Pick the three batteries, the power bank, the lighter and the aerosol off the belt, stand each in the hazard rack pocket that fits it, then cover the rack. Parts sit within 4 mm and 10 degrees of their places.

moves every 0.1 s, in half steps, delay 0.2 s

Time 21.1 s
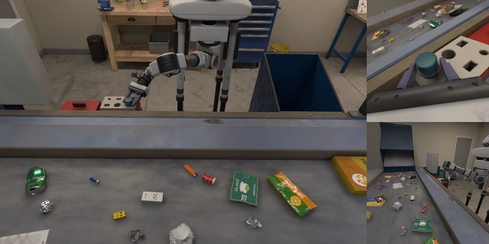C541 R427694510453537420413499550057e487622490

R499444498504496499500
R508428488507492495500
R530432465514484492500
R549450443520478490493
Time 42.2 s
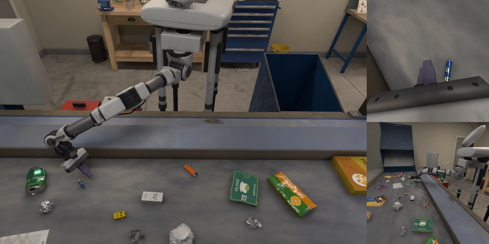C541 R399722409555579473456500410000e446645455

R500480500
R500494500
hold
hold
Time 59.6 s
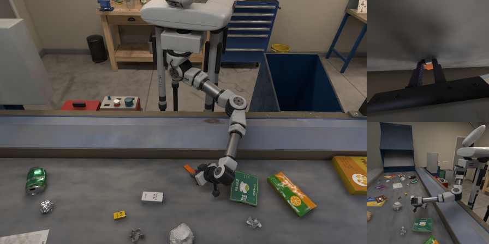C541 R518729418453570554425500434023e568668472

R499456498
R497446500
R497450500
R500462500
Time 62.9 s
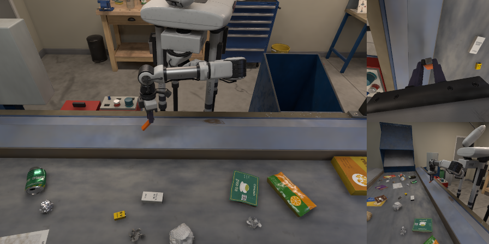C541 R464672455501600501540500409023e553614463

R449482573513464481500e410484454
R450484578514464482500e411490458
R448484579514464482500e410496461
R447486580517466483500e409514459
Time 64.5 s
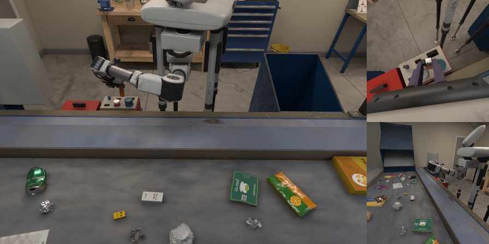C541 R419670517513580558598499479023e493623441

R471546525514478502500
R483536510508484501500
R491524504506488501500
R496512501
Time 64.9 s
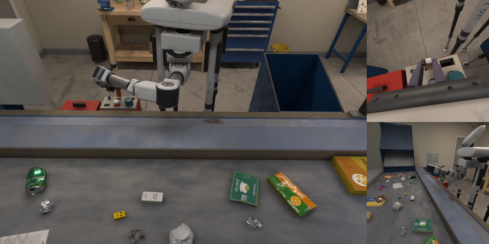C541 R412679525502573569600500497023e489630439

hold
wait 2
R497504500
R494510499
R494518499
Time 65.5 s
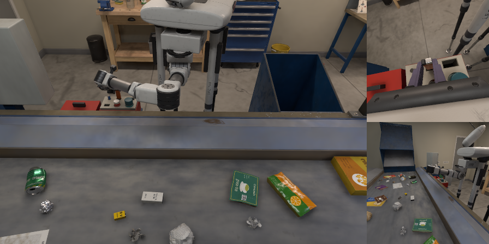C541 R411681525500572569600500500023e489631439

R498524501
R500536500
R500546500
R500546500
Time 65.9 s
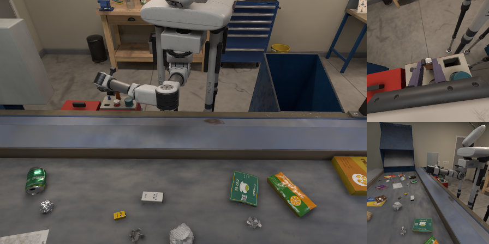C541 R410684525500572569600500500023e488632439

R498538501
R500524500
R500514500
R500506500
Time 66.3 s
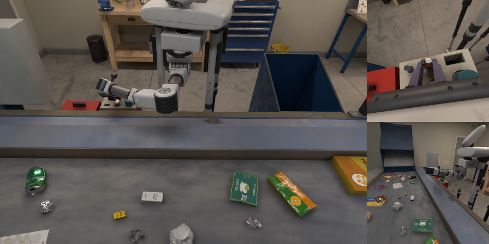C541 R410693525500572569600500500023e487636439

hold
hold
R500502500500500500515
R500502500500500500512
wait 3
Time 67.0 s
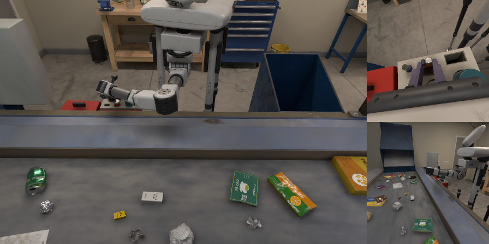C541 R410694525500572570600500500023e487637439

hold
R501490502
R501474502
R503452498497502500500e508478501
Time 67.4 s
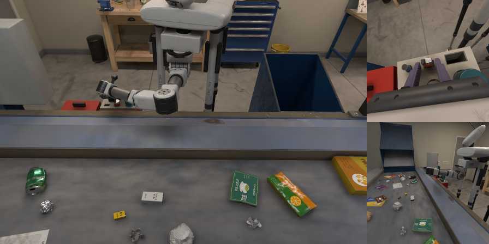C541 R410694525500572569600500500035e487636439

R506434488493506500500e506466505
R515432462486512500500e513456508
R526448427477520502500
R536472398470526502507
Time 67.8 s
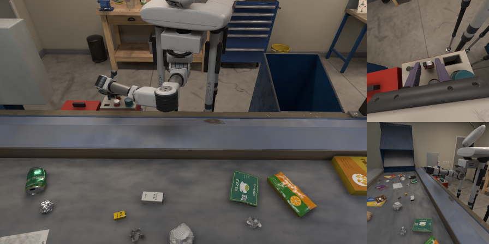C541 R411684523501574567600500498035e489630439

R537490383468528503500
R537500380469528505500
R534506380469528508500
R534510380469528508500
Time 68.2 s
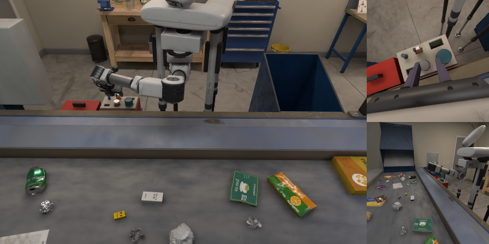C541 R418679504509586550598500481042e497622441

R534516375467528509500
R534520372468526510500
R536520371469526512500e562504505
R537520373470528514500
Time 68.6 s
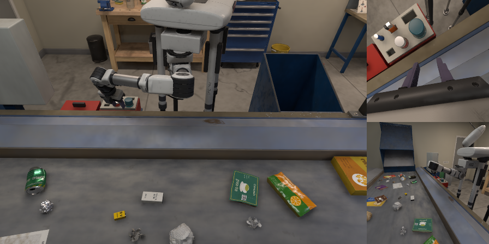C541 R425681480511595529593500463042e507619442

R535524374470528517500
R533526374471528518500
R528526374472528520500
R525524377472528520500
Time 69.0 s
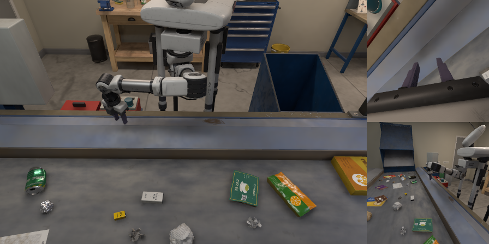C541 R432685455505600508585500447042e521622444

R528524377474526521500
R529524379475526523500
R529524379477528523500
R524524379477528523500
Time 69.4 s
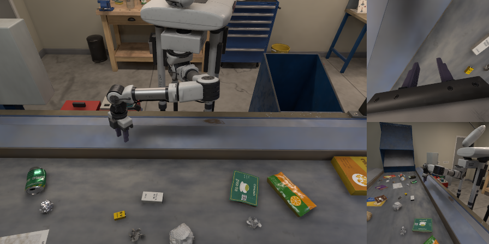C541 R437689430491599491573500432042e534628446

R522526383479526525500
R522530386478526528500
R522532386481528528500
R523534388481528528500
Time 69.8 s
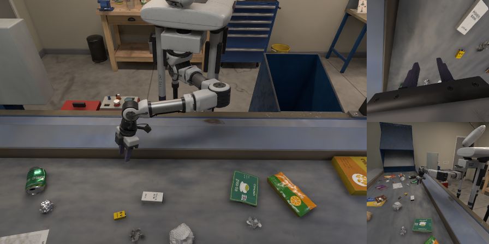C541 R442694407472594480559501419042e545640449

R523536390484526529500
R522540396484526529500
R517542404487524529500
R511544419490522527500
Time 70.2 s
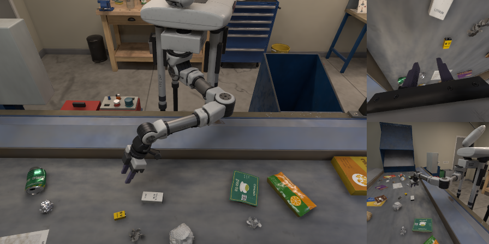C541 R447700385451584477543501410042e549656452

R502544434492518523500
R495540455493514517500
R494532475495510511500
R495520489497506507500
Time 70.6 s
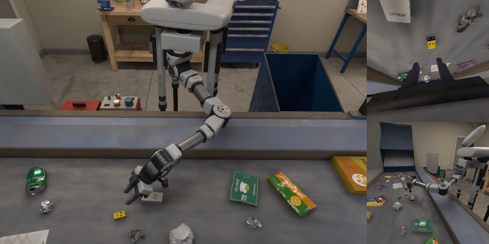C541 R449709370434573480529501404042e544670451

hold
R499504498
hold
hold
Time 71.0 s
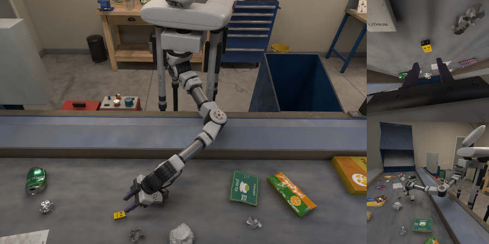C541 R448713367430569482525500403042e542673451

R494512499500498500500
R490526497500496500500
R485544493500494500500
R483554490500494500500
R483554493500496500500
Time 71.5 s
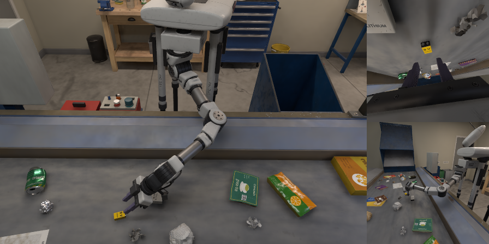C541 R447716367431570481527500404042e540675451

R487546495
R490532497
R493524500
R497514500
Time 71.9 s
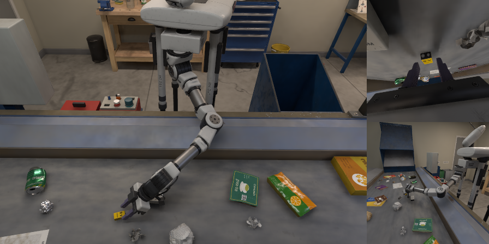C541 R444726365431570479529500404042e537679451

R499508498
hold
hold
hold
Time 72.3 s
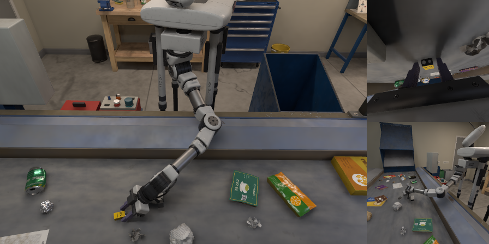C541 R443729365431570479529500404042e536680451

R500500500500500500460
R500500500500500500460
R500500500500500500460
hold
R500500500500500500472
hold
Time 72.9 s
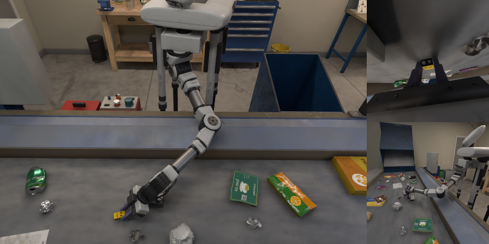C541 R443728365431569479529500404026e536680451

R500494500
R501484502
R500466500
R500448500
R500444500
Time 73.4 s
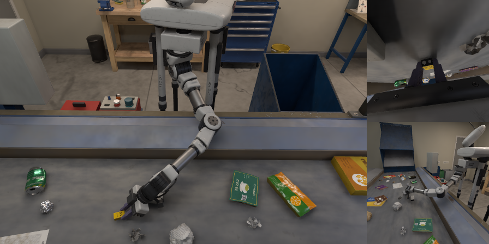C541 R443727365431570479529500404025e537679451

R500452500
R500470500
R500486500
hold
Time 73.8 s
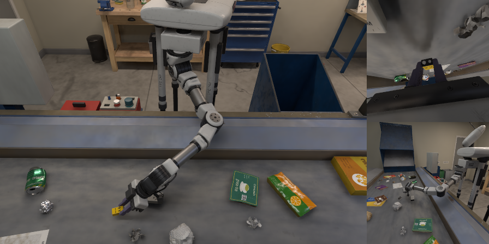C541 R443717365431570479529500404025e538674450

hold
R498488504502496496500
R495474511503492490500
R492456530506486484500
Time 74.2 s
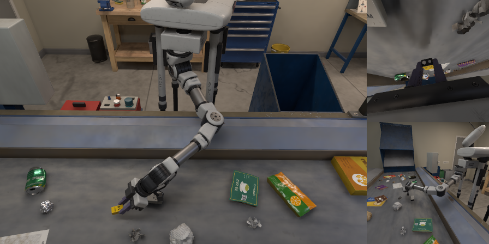C541 R443715365432570479530500405025e538673449

R488448553508482480500
R484444573511478475500e514418492
R480450586513476471500e504414492
R475458596516474471500e488410487
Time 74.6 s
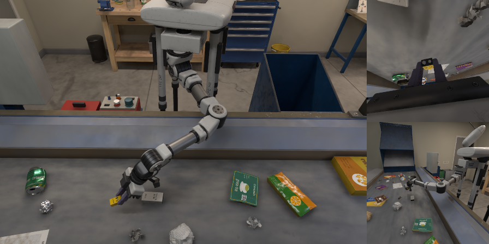C541 R441706375445579475541500409025e542660448

R470464603516474471500e475412486
R465468609519474472500
R463468613522474472500
R464468612523472474500
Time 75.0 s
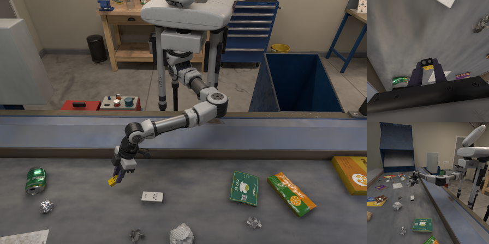C541 R436699392463590475555500416025e540646446

R466468610523472474500
R469474611524474475500
R470478613525474477500
R470478613526474479500
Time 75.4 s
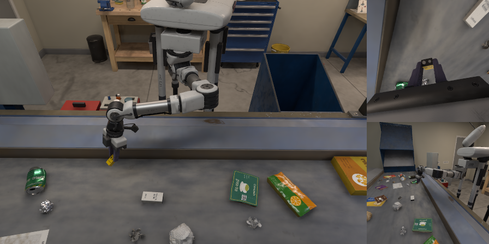C541 R428692416486598486571500430025e525631442

R467476612526474479500
R463476613528474480500
R458476613529474482500
R458478613531474485500
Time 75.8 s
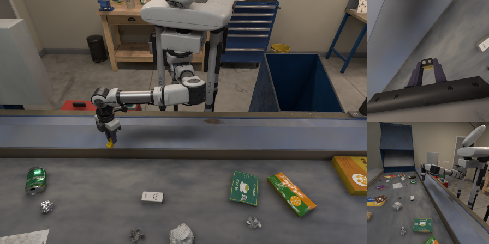C541 R422688439502600502583499444025e511625441

R461480614531472485500
R465486616531472485500
R463490617532474487500
R462492616532474490500
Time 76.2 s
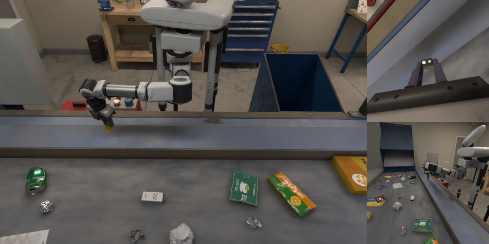C541 R415684461510597523592500461025e499625440

R459490615533474491500
R456488617534474493500
R454488619534474493500
R457496615531474495500e462540498
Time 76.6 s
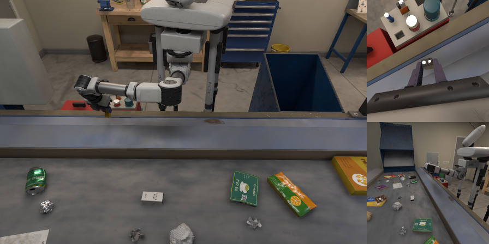C541 R407682485511588545597500478025e489628440

R462504606530476498500e469546498
R468514587527480500500
R475520565522482499500
R484524539516488501500
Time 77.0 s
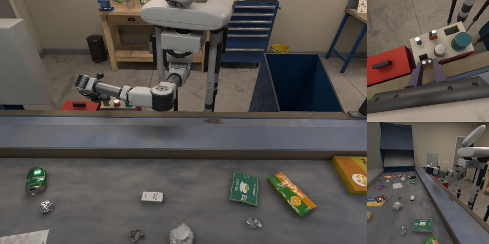C541 R399682505504577563600500494025e482636440

R491522519510492500500
R496514505506494501500
hold
hold
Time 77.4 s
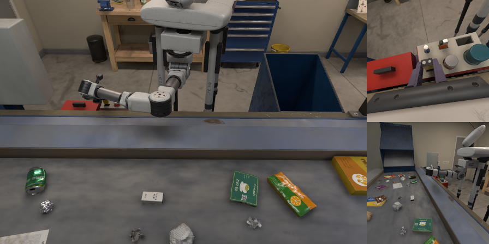C541 R397686511501572569600500500025e481640439

hold
R500508497500502500500
R501514494
R501520494
R499520496498500501500
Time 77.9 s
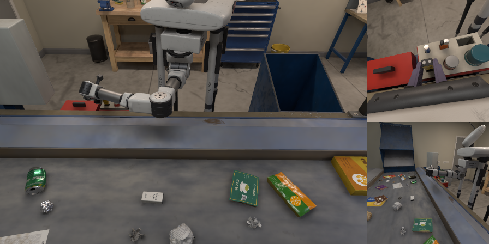C541 R397687511500572570600500500025e482642439

R500526497
R502530499
R502524499
R502512499
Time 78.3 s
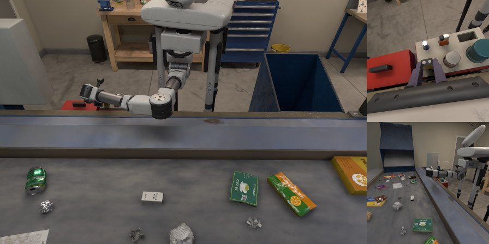C541 R397692510500572569600500500025e482644439

hold
R499502498
hold
hold
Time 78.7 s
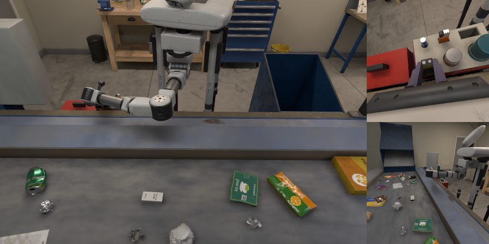C541 R397694510500572569600500500025e482645439

R499502498500500500514
R499502498500500500512
hold
hold
R500500500
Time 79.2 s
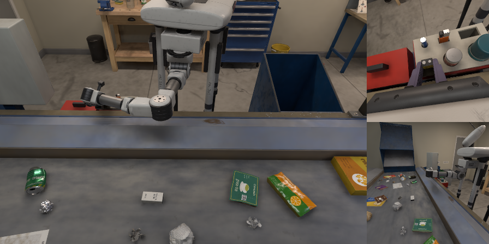C541 R397694510500572570600500500030e482645439

hold
R501490502
R498476501
R502456499500496500500
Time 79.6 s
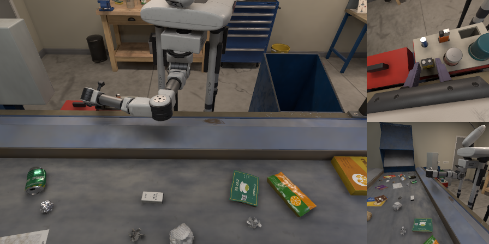C541 R397694510500572570600500500037e482645439

R509434491500490500500
R525432473500482500500
R544444444500472500500
R557468422500466500523e626488494
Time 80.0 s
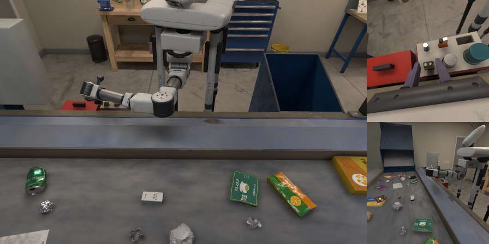C541 R399683508496572569600500506037e487638438

R565486412503464500500e636502501
R566498411503464500500
R571504410502462499500
R574504410500464500500
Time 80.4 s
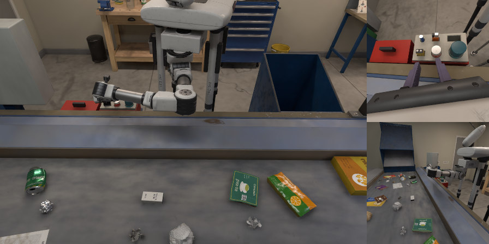C541 R411679491479571567595500530042e513637439

R572506409500464500500
R571512407500464500500
R570516406502464499500
R570520406503464500500e595520550
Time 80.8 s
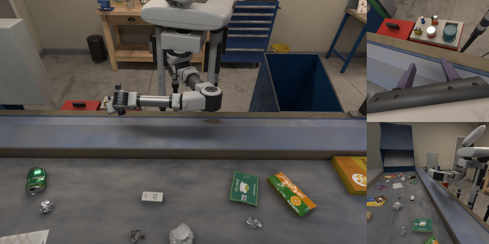C541 R425680473462571559584500554060e538637446

R571522403501464502500e583522551
R572522404500464500500e577514553
R573518406500464500500e567508553
R571516407500464500500e558506550
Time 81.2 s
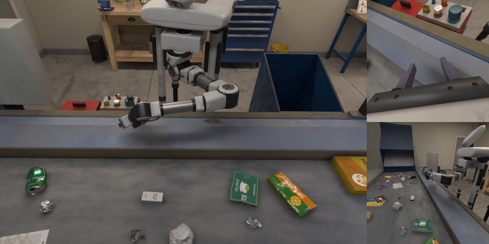C541 R440684454448570548568500573060e555640456

R573516409500464500500e551512547
R573516409500464500500
R572518409500462500500
R570522406500462500500
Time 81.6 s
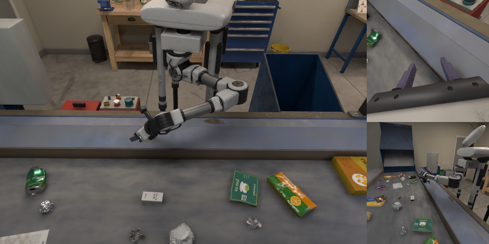C541 R452687438438570536551500586060e564642464

R566528403500464500500
R564532400500464500500
R564534400500464500500
R565534402500466500500
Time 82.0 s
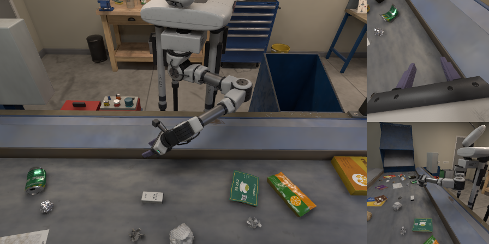C541 R468692417430569518524500597060e571645472

R569538407500474500500
R565542412500482500500
R555544422
R540544432
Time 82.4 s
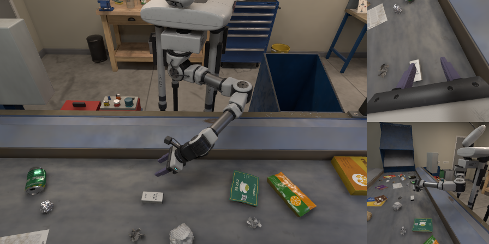C541 R481700398428569505506499600060e571649471

R528544446
R513540463
R503532480
R497522492
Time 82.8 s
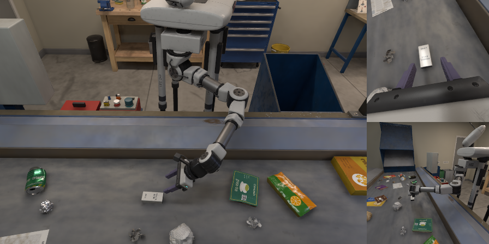C541 R488708386428569504505499600060e566655466

hold
R499502498
hold
hold
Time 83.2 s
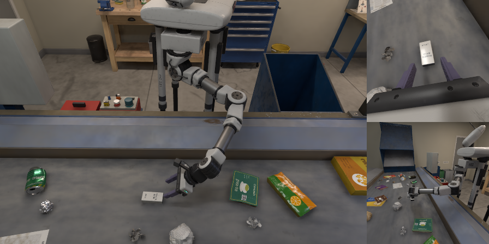C541 R487711385428569504505500600060e565656465

R492514499
R483530497
R472548495500502500500
R468554493e477538485
R467556494
